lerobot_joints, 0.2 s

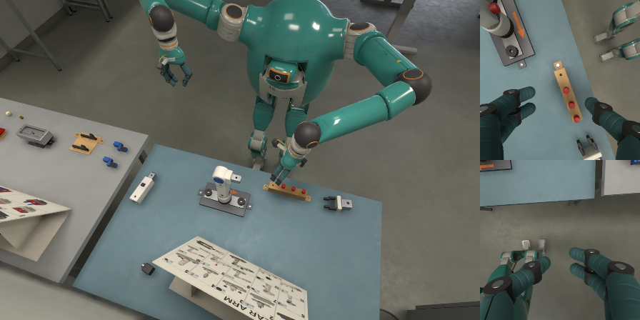R joints 98 113 -61 129 116 -93 133, 325 -363 302, 2 1 -100, -2 -100 -1, 24, tips 0 -21 146, 12 20 147, -12 20 147. L joints 114 53 -95 92 -70 67 -146, 519 90 169, -1 -15 -99, -91 40 -5, 64, tips 0 41 146, 12 -40 147, -12 -40 146. Torso joints 446. Base. Camera 979 79 967, -50 -16 -85, -29 96 -1
{"right_j1.pos": 97.5, "right_j2.pos": 113.4, "right_j3.pos": -61.0, "right_j4.pos": 128.5, "right_j5.pos": 116.0, "right_j6.pos": -93.1, "right_j7.pos": 132.7, "right_grip.pos": 19, "right_thumb_x.pos": 0.0, "right_thumb_y.pos": -20.9, "right_thumb_z.pos": 145.8, "right_index_x.pos": 11.5, "right_index_y.pos": 19.9, "right_index_z.pos": 146.7, "right_middle_x.pos": -11.5, "right_middle_y.pos": 20.2, "right_middle_z.pos": 146.6, "left_j1.pos": 114.0, "left_j2.pos": 53.2, "left_j3.pos": -95.4, "left_j4.pos": 91.9, "left_j5.pos": -70.2, "left_j6.pos": 67.4, "left_j7.pos": -146.5, "left_grip.pos": 51, "left_thumb_x.pos": 0.0, "left_thumb_y.pos": 41.3, "left_thumb_z.pos": 145.8, "left_index_x.pos": 11.5, "left_index_y.pos": -39.8, "left_index_z.pos": 146.6, "left_middle_x.pos": -11.5, "left_middle_y.pos": -39.8, "left_middle_z.pos": 146.3, "t1.pos": 445.5, "forward.pos": 0.0, "left.pos": 0.0, "turn_left.pos": 0.0}

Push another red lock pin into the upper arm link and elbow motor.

{"right_j1.pos": 97.8, "right_j2.pos": 113.5, "right_j3.pos": -60.7, "right_j4.pos": 128.5, "right_j5.pos": 116.2, "right_j6.pos": -93.3, "right_j7.pos": 132.7, "right_grip.pos": 19, "right_thumb_x.pos": 0.0, "right_thumb_y.pos": -20.9, "right_thumb_z.pos": 145.9, "right_index_x.pos": 11.5, "right_index_y.pos": 19.8, "right_index_z.pos": 146.7, "right_middle_x.pos": -11.5, "right_middle_y.pos": 20.1, "right_middle_z.pos": 146.6, "left_j1.pos": 113.5, "left_j2.pos": 49.8, "left_j3.pos": -100.6, "left_j4.pos": 92.2, "left_j5.pos": -74.8, "left_j6.pos": 66.1, "left_j7.pos": -147.4, "left_grip.pos": 51, "left_thumb_x.pos": 0.0, "left_thumb_y.pos": 41.3, "left_thumb_z.pos": 145.9, "left_index_x.pos": 11.5, "left_index_y.pos": -40.0, "left_index_z.pos": 146.7, "left_middle_x.pos": -11.5, "left_middle_y.pos": -40.0, "left_middle_z.pos": 146.3, "t1.pos": 444.3, "forward.pos": -0.1, "left.pos": 0.0, "turn_left.pos": 0.0}
